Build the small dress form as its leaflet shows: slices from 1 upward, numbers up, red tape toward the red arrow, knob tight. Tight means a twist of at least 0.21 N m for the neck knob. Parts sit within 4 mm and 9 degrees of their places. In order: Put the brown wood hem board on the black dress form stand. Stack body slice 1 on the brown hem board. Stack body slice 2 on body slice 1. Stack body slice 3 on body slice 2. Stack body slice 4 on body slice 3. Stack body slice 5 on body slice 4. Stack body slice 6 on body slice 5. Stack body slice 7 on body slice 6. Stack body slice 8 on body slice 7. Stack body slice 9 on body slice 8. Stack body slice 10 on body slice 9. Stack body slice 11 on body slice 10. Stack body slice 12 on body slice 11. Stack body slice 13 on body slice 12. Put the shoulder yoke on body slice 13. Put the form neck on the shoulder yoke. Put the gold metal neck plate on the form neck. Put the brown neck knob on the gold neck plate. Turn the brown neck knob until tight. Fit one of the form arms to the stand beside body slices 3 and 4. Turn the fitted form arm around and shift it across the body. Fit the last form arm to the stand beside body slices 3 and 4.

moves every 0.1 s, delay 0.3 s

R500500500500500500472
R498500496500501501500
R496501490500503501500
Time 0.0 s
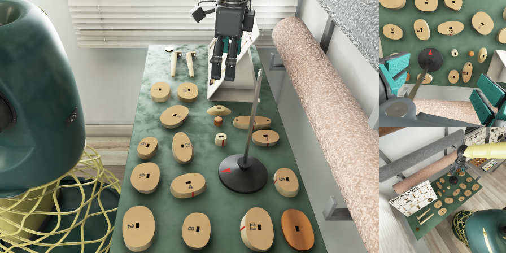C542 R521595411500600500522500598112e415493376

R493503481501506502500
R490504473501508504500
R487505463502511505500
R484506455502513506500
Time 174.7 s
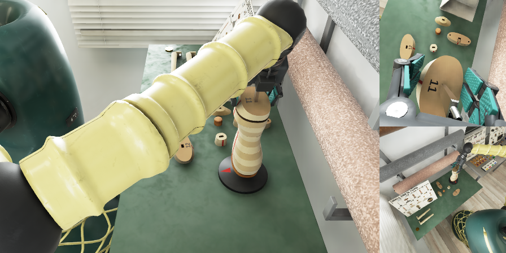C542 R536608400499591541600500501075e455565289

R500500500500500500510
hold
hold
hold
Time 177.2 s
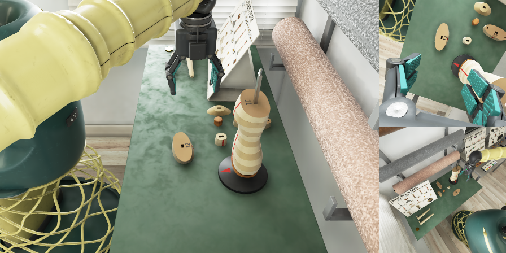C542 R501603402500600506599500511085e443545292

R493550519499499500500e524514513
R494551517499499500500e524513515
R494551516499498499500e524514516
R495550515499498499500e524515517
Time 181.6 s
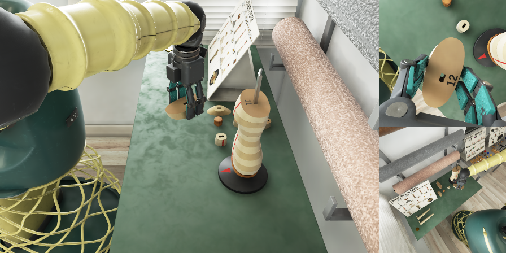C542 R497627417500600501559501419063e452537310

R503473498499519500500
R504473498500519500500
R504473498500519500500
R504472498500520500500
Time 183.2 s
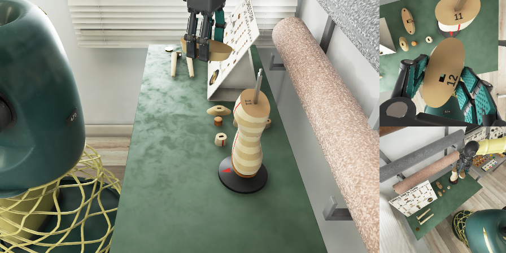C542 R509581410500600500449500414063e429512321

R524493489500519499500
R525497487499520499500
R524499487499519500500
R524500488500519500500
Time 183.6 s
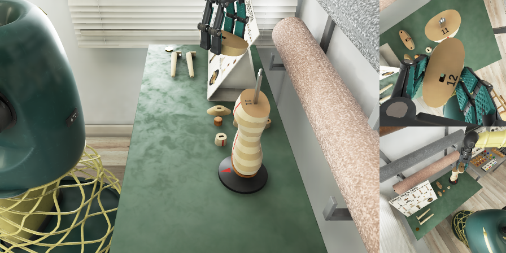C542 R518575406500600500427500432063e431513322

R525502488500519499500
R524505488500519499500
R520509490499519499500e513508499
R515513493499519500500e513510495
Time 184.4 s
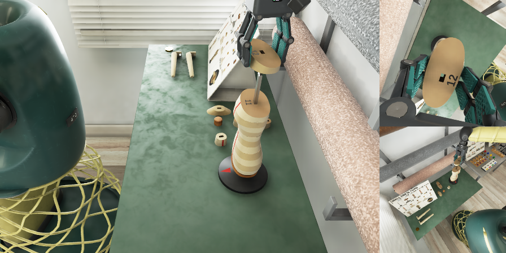C542 R537579396500600500401500483063e438514328

hold
hold
R500500501
hold
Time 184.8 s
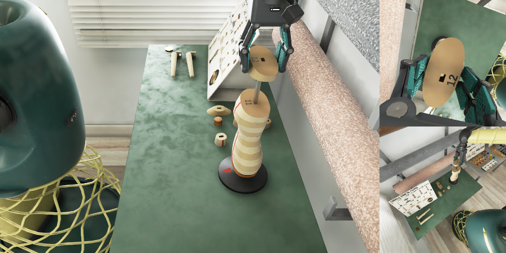C542 R538583396501600500400501499063e438513329

hold
hold
hold
hold
R500501501
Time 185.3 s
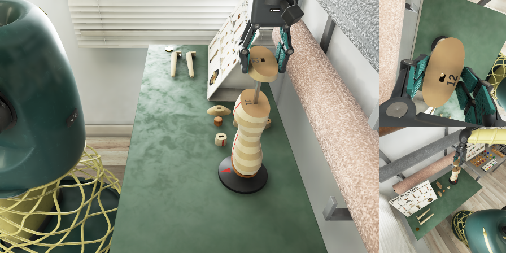C542 R538583396501600500400501499063e438513329

R500502501
R500502500
R499502500
R499502500
R500503500
R500504500
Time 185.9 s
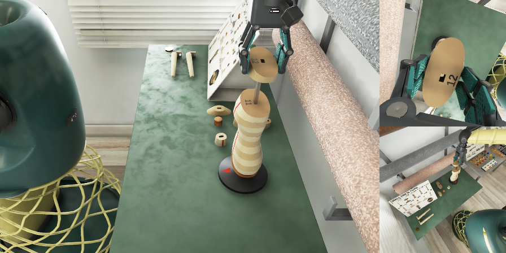C542 R538583396501600500400501499063e438513329

R500504500
R500503500
R500503501
R500503501
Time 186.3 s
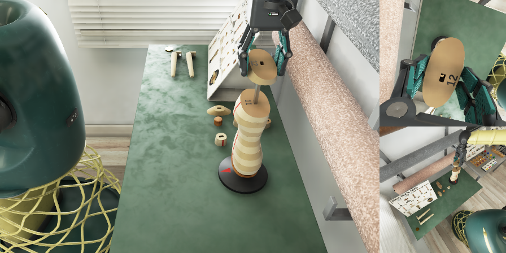C542 R537585396501600500400501499063e438514329

R500503500
R500503500
R500503500
R500503500
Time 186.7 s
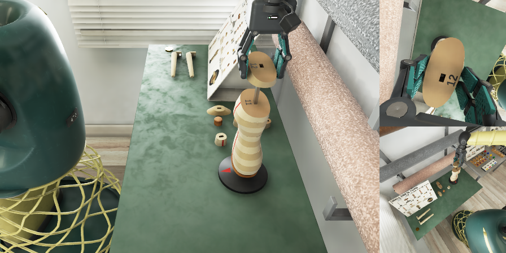C542 R537586396501600500400501499063e438514329

R500503500
R500504500
R500504500
R500505501
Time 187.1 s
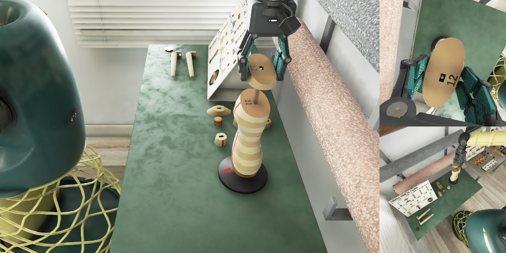C542 R538588396501600500400501499063e439514329

R500505501
R500504500
hold
R499500500
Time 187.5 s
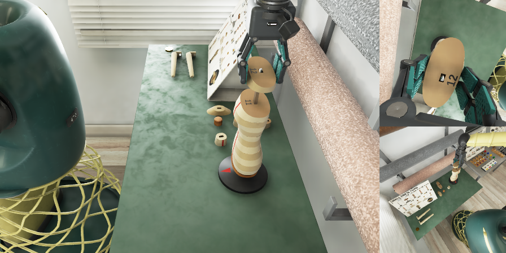C542 R538590396501600500400501499063e439515328

hold
hold
R500502501
R500505501
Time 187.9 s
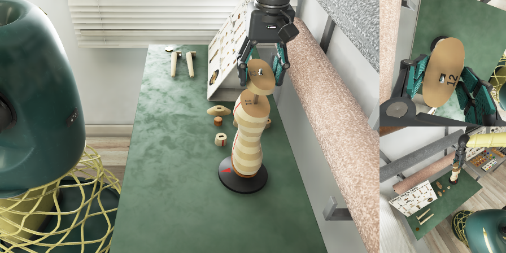C542 R538591396501600500400501499063e439515328

R500508500
R500511500
R500516500
R500519500
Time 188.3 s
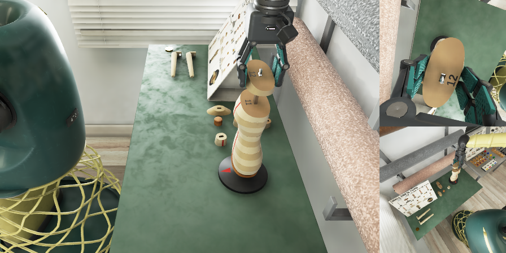C542 R538592396501600500400501499063e439515328

R500518500
R500515500
R500512500
R500509501
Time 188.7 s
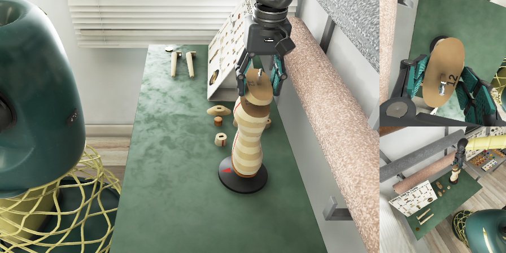C542 R538598396501600500400501499063e441516328

R500506501
R500503500
R500501500
R499501500
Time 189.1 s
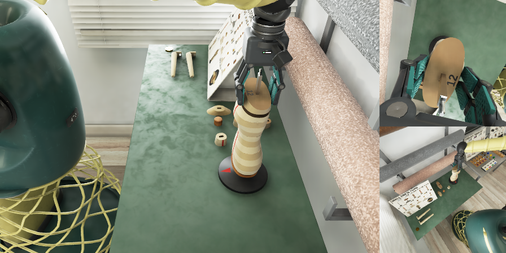C542 R538604396501600500400501499063e443518327

hold
hold
hold
R500500500500500500514
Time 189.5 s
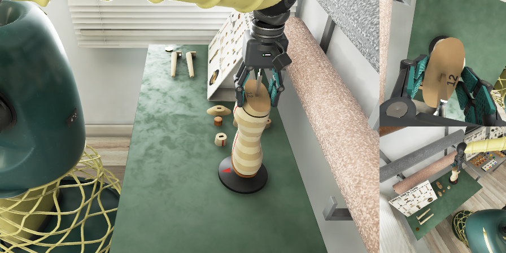C542 R538605396501600500400501499063e443518327

R500500501500500500511
hold
hold
R500499500
hold
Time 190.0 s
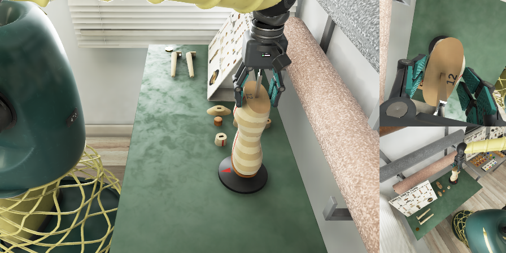C542 R538605396501600500400501499073e443518327

hold
R500500500
hold
R500497500
R500490500
R500481501
R500473501
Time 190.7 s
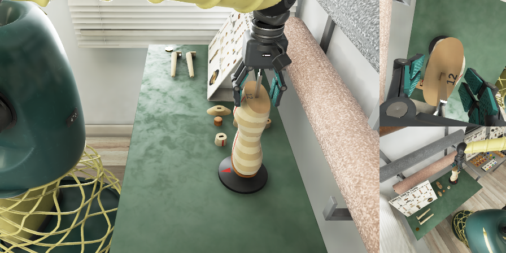C542 R538605396501600500400501499075e443518327

R499466501
R500460500
R500458505499498500500
R500462513498495500500
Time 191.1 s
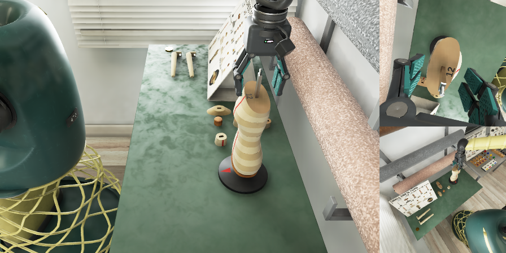C542 R538596396501600500400501499075e441516328

R500473525496490500500
R500488537494486500500
R501501543493483499500
R502507545493482499500
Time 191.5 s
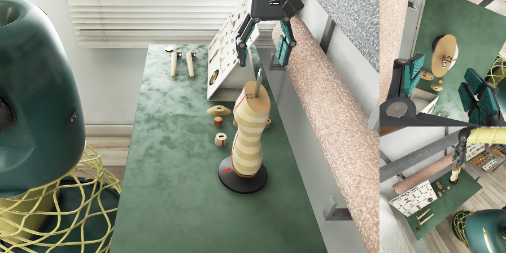C542 R538579399501600498400501494075e438513331

R501510544494483498500
R502514543495483498500
R503517543495482497500
R505522540495482497500
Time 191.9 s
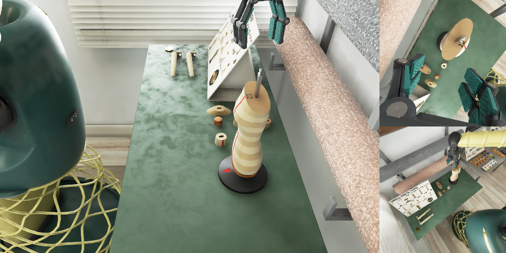C542 R538579417504599489405500469075e443511345

R506526536495483496500
R508532531495483496500
R509536525495482496500
R510539519496482495500
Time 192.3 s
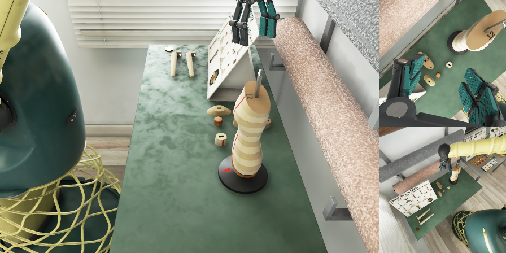C542 R540587435511598483416500445075e450513358

R512541514497483495500
R513542509497483495500
R513543506497482494500
R512544505497482494500
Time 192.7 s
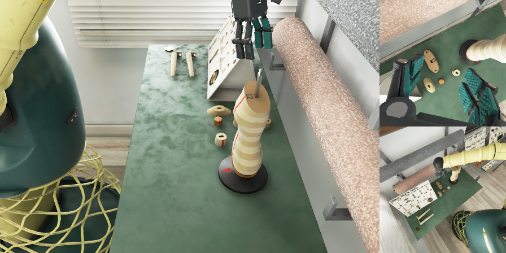C542 R544603445522595480433500425075e456517366

R511544504497482494500
R511544503498482494500
R510544502498483493500
R509543502499483493500
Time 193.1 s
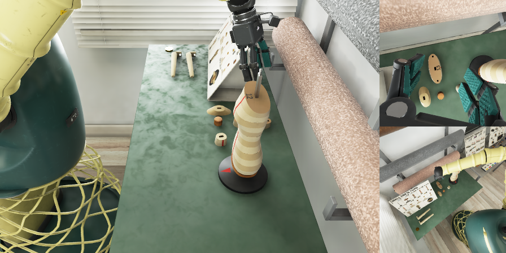C542 R550622448534592482455500411075e463523369

R506543502499483494500
R504545500500484494500
R503543499500487495500
R502540499500491497500
